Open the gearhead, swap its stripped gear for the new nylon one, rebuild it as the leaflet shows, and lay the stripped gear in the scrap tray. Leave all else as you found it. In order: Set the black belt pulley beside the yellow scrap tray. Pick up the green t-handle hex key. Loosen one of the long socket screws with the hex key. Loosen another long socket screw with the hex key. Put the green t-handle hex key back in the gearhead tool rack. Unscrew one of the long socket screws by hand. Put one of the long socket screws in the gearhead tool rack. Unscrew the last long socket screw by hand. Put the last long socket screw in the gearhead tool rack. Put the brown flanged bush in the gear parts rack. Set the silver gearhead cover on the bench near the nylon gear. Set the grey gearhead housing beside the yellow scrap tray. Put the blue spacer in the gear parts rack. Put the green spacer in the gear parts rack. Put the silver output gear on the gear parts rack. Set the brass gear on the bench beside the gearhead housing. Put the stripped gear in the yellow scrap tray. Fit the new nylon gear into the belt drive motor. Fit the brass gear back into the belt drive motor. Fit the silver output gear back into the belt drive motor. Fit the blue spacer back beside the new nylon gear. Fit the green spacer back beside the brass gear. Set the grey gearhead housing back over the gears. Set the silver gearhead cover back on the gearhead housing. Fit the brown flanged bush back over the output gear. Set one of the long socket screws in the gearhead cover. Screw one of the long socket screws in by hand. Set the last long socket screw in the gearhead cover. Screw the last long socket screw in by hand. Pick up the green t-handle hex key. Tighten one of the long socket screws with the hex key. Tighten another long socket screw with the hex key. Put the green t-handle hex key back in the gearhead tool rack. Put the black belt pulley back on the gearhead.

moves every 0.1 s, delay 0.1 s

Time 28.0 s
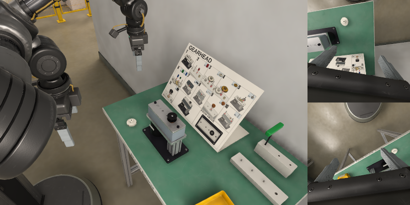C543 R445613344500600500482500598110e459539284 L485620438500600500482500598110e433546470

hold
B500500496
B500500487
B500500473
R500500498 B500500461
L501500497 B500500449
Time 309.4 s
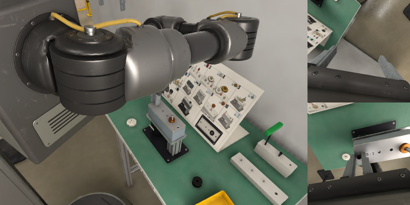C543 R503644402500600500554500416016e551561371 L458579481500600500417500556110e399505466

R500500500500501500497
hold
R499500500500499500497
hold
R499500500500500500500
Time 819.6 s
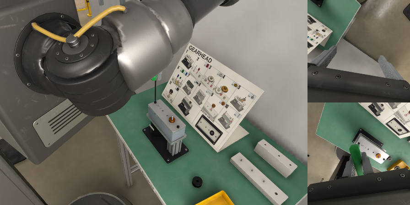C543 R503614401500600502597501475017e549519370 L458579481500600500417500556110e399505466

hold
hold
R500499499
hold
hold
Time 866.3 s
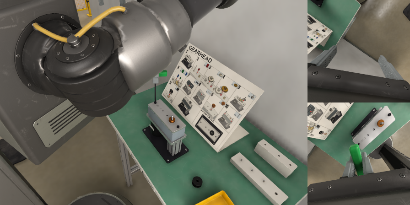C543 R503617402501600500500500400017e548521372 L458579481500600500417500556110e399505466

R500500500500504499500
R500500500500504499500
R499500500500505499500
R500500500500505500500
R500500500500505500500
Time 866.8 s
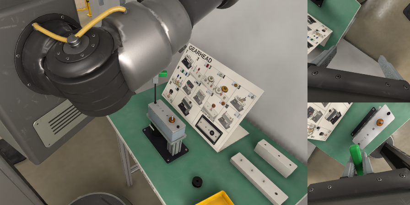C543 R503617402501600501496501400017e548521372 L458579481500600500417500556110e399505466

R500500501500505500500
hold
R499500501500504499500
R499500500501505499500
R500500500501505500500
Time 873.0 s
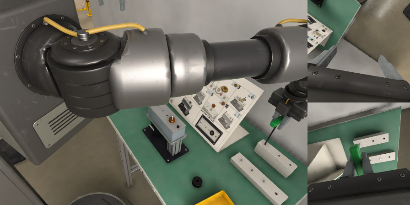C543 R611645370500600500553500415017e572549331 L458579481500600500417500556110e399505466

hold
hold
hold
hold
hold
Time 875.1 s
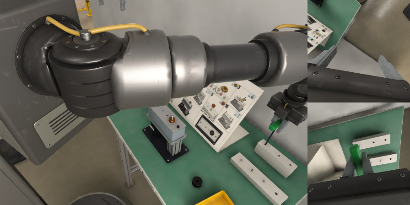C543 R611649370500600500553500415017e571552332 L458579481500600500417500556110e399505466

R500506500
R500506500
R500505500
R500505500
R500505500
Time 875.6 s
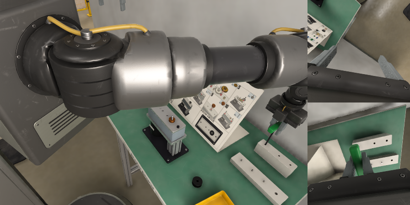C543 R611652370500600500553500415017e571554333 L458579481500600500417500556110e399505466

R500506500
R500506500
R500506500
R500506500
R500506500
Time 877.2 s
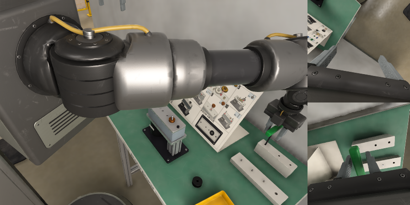C543 R612657370499600500553500415036e570557334 L458579481500600500417500556110e399505466

hold
R500493500
R500485500
R499475500
R498469499
R493469496500499500500
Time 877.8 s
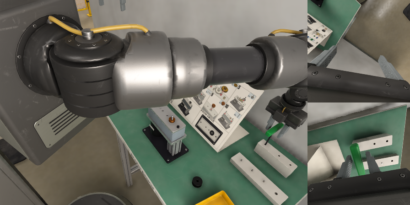C543 R612652370500600500553500415036e571554332 L458579481500600500417500556110e399505466

R487476492500497500514
R479488487500496500500
R472497482500495501500
R465504478500493501500
R459507475500491500500
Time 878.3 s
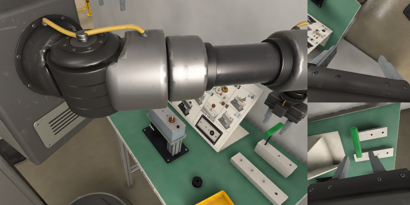C543 R604643365500600500557500418050e573546319 L458579481500600500417500556110e399505466

R457507474500489500500
R459507476500486501500e499498468 Le501500500
R462507479500483501500
R466508483500481501500
R470509485500480501500
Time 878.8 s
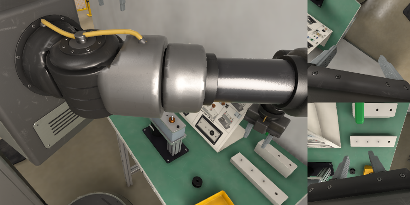C543 R584646354500600500573500432050e573546302 L458579481500600500417500556110e399505466

R473510487500480501500
R476509489500480500500
R478508491500480500500
R478508491500480500500e499508492 Le501500500
R478509491500481501500
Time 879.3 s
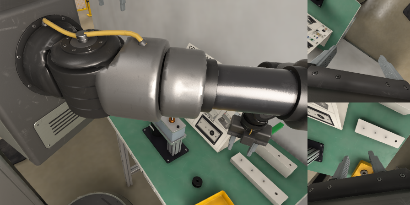C543 R571650348500600500592500461050e572548297 L458579481500600500417500556110e399505466

R479509491500481500500
R479509493501480500500
R479509493500480500500
R479508493500481500500
R478508493500481500500
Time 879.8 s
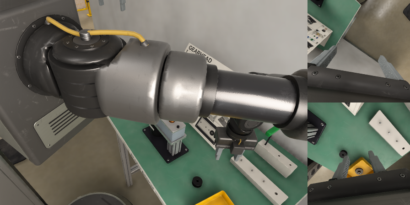C543 R560655344500600500600500494050e572551295 L458579481500600500417500556110e399505466

R478509492500480501500
R478509492500480501500
R479508492500481500500
R479508493501481500500
R479509494500482500500e500511500
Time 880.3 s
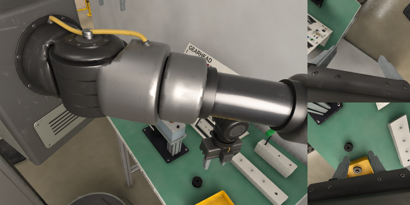C543 R549659340500600500596500528050e572554295 L458579481500600500417500556110e399505466

R481515494500483500500e499514504
R482522494500485500500
R489528496500490500500
R494530498
R498526499
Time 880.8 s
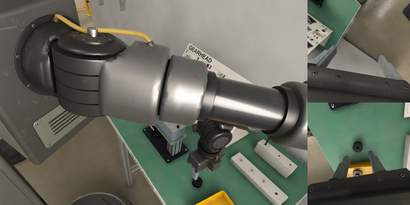C543 R541668337500600500585500552050e571561298 L458579481500600500417500556110e399505466

R499519500
R500509500
R500503500
hold
hold
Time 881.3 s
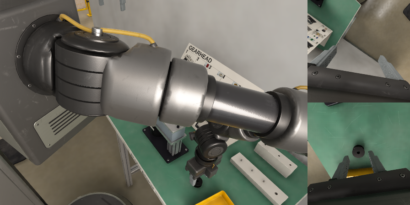C543 R540676337500600500585500553050e571566300 L458579481500600500417500556110e399505466

R500504500
R499508500
R499512500
R499513500
R499513500
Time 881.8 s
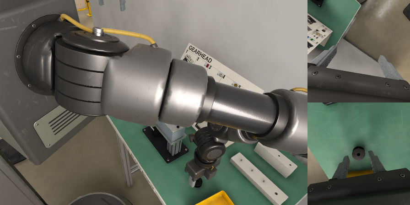C543 R540680337500600500585500553050e571568301 L458579481500600500417500556110e399505466

R499511500
R499510499
R500508500
R500505500
hold
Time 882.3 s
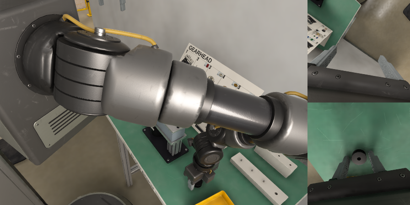C543 R540685337500600500585500553050e570571303 L458579481500600500417500556110e399505466

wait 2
R500500500500499500460
R500500500500499500460
R500500500500500500460
R500499500500500500460
R500500500500500500490
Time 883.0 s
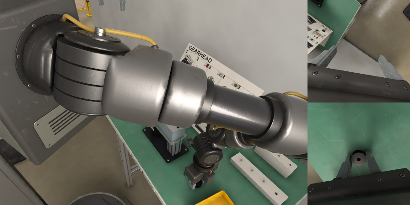C543 R540685337500600500585500553036e570571303 L458579481500600500417500556110e399505466

R500500500500500500490
R500500500500500500490
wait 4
R500494500
R500487500
R499481500
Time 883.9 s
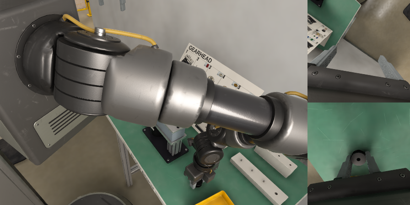C543 R540684337500600500585500553035e570571303 L458579481500600500417500556110e399505466

R499479500e503486496
R500478501e503485497
R500476501
R501467503
R501457505
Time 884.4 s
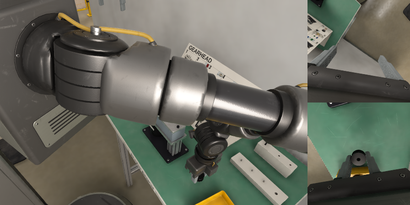C543 R540672338500600500585500553035e571564300 L458579481500600500417500556110e399505466

R501450505
R500447505
R500446508
R498448514e504472509
R492453523e505473527
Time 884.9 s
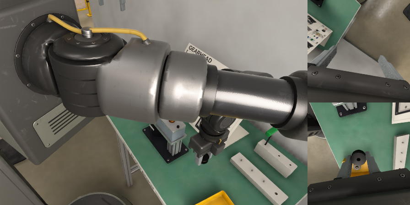C543 R540647341500600501585500553035e572553296 L458579481500600500417500556110e399505466

R484462531e504476544 Le500500499
R476476539e502483561
R472487544e497484572
R469493547e491482577
R469495547e486484573
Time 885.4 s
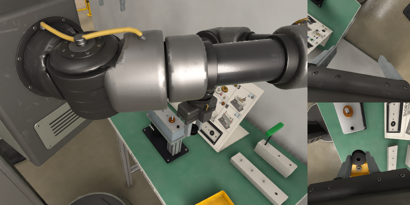C543 R531633358500600500585500553035e573542319 L458579481500600500417500556110e399506466

R471497543e484491562
R475499536e484497548
R482503525e487503533
R489506515e491505521
R494509507
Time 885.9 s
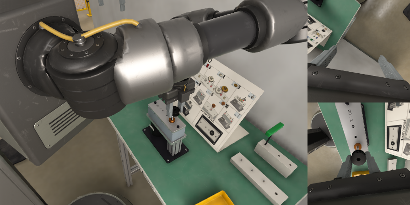C543 R519633376500600500585500553035e566538348 L458579481500600500417500556110e399506466

R498511502
R500508500
hold
hold
hold
hold
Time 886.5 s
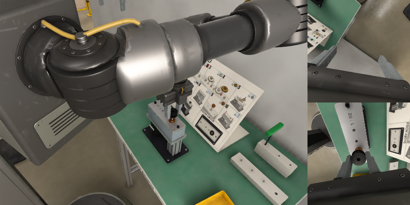C543 R518637377500600500585500553035e565541350 L458579481500600500417500556110e399505466

R500501500
R500502500
R499503500
R499503500
R499503500
R500503500
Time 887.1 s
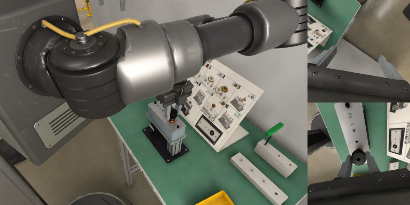C543 R518638378500600500585500553035e565542351 L458579481500600500417500556110e399505466

R500503500
R500503500
R500502499
R500502499
R500502500
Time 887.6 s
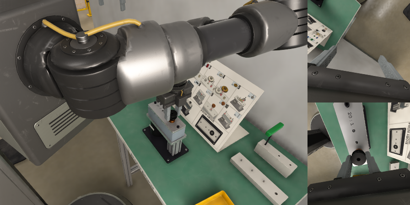C543 R518639377500600500585500553035e565543351 L458579481500600500417500556110e399505466

R499503500
R499503500
R500503500
R500503500
R500503500
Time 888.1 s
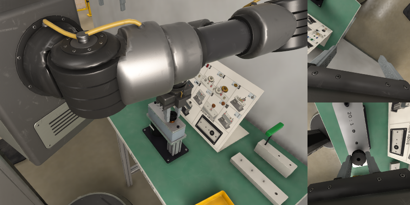C543 R518641378500600500585500553035e565544351 L458579481500600500417500556110e399505466

R500503500
R500502500
R499502499
hold
R500501500
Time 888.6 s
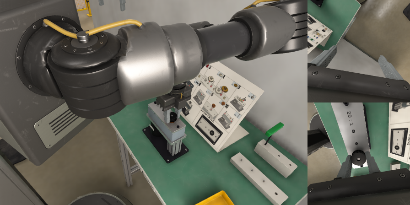C543 R518642377500600500585500553035e565546351 L458579481500600500417500556110e399505466

R500500500
hold
hold
R500500500
R500503501
R500506501
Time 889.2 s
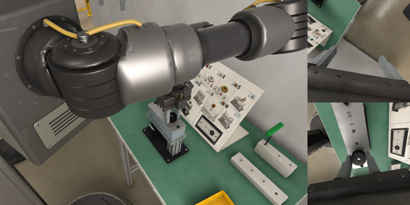C543 R518642377500600500585500553035e565546351 L458579481500600500417500556110e399505466

R500508500
R500509500
hold
R500510500
hold
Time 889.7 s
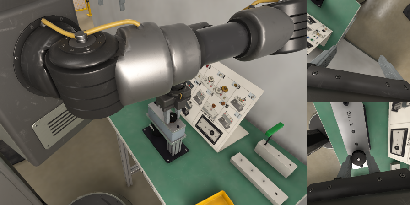C543 R518643378500600500585500553035e565546351 L458579481500600500417500556110e399505466

R500511500
hold
hold
hold
hold
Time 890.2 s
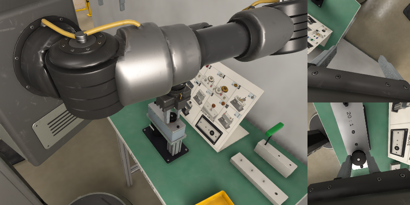C543 R518643378500600501585500553035e565546351 L458579481500600500417500556110e399505466

hold
hold
hold
hold
hold
hold
R501511499
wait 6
R501503500500500500500
R501508500
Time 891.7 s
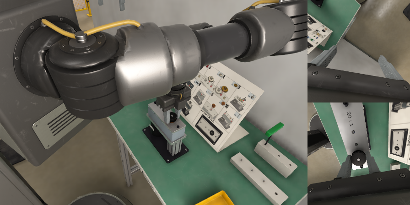C543 R518643378500600501584500553035e565547351 L458579481500600500417500556110e399505466

R501510500
R501500500
hold
hold
R500501500
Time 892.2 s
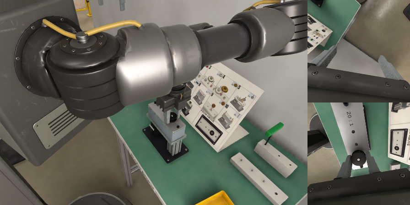C543 R518643378500600501584500554035e565547351 L458579481500600500417500556110e399505466

hold
hold
L500501500
hold
R500500500
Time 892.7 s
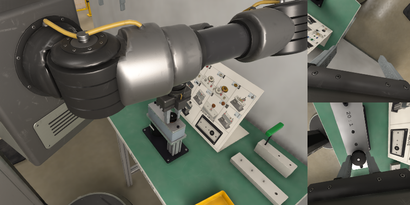C543 R518643378500600501585500553035e565547351 L458579481500600500417500556110e399505466

hold
R500499499
R501499499
hold
R501499500
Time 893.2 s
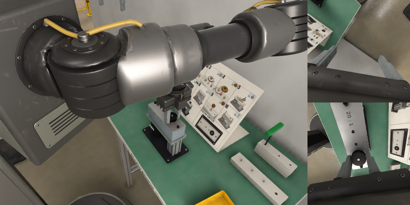C543 R518643378500600501584500554035e565547351 L458579481500600500417500556110e399505466

R500499500
hold
R500498500
hold
hold
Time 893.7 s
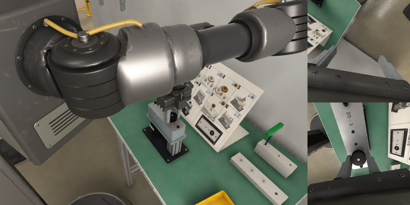C543 R518642378500600501584500553035e565546351 L458579481500600500417500556110e399505466

hold
hold
R500499499
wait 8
R500500500499501500500
hold
R500501499499500499500
R500501499
